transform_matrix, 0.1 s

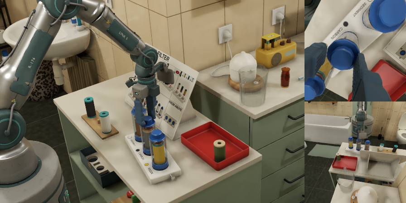R 501 243 963, -1 0 -100, 74 67 0, 48. Base. Camera 394 -1164 1838, 7 86 -50, 99 -14 -10
matrix: -0.670 0.742 -0.007 0.501 0.742 0.670 0.003 0.243 0.007 -0.004 -1.000 0.963; gripper: 0.048
base: 0.000 0.000 0.000

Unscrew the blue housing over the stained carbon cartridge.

matrix: -0.399 0.917 -0.005 0.502 0.917 0.399 -0.001 0.238 0.001 -0.005 -1.000 0.963
